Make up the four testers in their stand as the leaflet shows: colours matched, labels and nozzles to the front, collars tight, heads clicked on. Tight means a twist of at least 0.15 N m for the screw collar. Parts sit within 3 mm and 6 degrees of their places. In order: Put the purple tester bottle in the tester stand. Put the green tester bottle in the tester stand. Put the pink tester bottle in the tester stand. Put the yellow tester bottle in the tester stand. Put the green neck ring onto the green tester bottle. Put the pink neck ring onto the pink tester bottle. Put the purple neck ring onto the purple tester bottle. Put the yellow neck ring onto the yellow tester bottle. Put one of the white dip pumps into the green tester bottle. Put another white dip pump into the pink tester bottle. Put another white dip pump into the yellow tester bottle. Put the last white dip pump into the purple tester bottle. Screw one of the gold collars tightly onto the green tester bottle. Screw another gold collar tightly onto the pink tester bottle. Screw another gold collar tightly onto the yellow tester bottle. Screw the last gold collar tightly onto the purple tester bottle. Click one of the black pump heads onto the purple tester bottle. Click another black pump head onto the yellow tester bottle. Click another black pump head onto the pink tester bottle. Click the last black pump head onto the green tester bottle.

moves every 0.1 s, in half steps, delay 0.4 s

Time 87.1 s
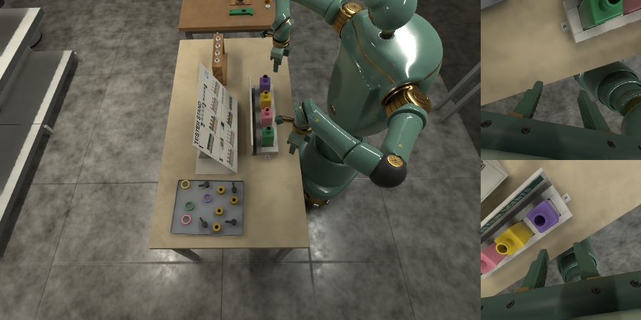C563 R538721483500600500541500591040e552671554 L546723378500600500557501582057e589661320

R500500500 B500544418
B500544419
B500543421
B499542422
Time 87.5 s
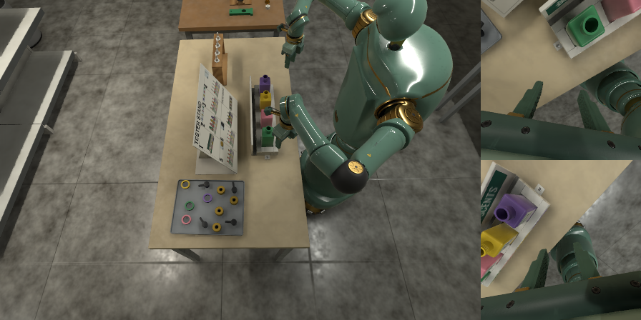C563 R553721488500600500563500578040e584671553 L535724384500600500575501566057e563661317

B499540425
B500538430
B500536433
B499534437
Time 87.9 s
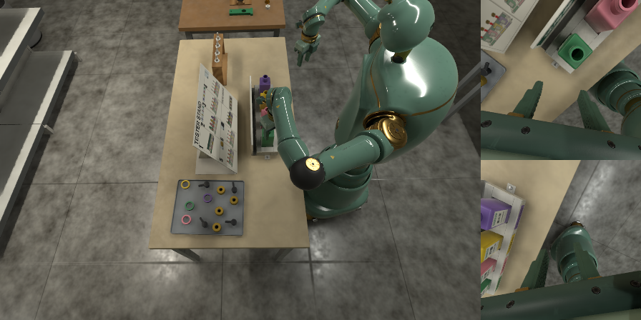C563 R569721489500600500580500560040e615671544 L525724392499600500589501545057e536661321

B499531443
B499527449
B499524455
B499521461
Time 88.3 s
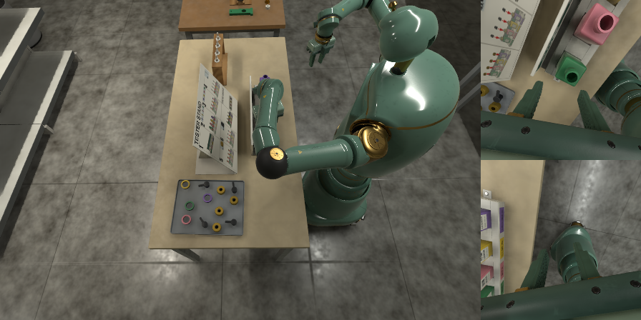C563 R583721487500600500591500541040e640671531 L519724402499600500597501525057e514661330

B499517469
B499514476
B500510482
B500505490
